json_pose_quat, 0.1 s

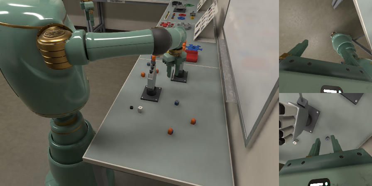R 572 -127 156, 1 0 -100, 100 0 1, 36. L 293 438 304, 0 0 -100, 0 -100 0, 110. Base. Camera 46 -850 711, 33 72 -61, 91 -42 0
{"right": {"position": [0.572, -0.127, 0.156], "rotation": [0.004, 0.706, 0.708, 0.004], "gripper": 0.036}, "left": {"position": [0.293, 0.438, 0.304], "rotation": [0.001, 1.000, -0.001, -0.001], "gripper": 0.110}, "base": [0.000, 0.000, 0.000]}

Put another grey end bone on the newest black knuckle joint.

{"right": {"position": [0.570, -0.155, 0.124], "rotation": [0.004, 0.645, 0.764, 0.004]}, "left": {"position": [0.292, 0.438, 0.304]}}
